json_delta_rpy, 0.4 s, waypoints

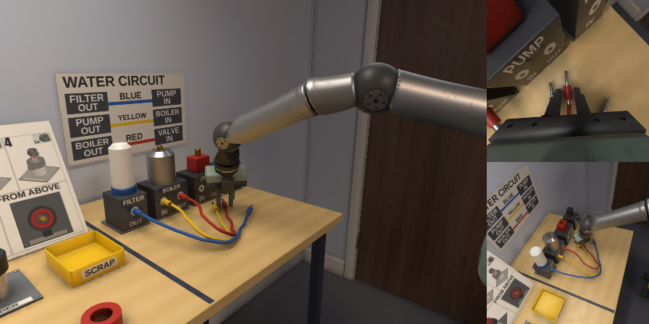R 747 224 17, 28 -22 -94, -61 -79 0, 24. Camera 105 876 386, 64 -73 -26, -75 -66 0

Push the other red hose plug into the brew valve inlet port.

{"arm": {"position": {"x": 0.2, "y": -0.2, "z": -1.5}, "rotation": {"roll": 0.0, "pitch": 0.1, "yaw": 0.0}}}
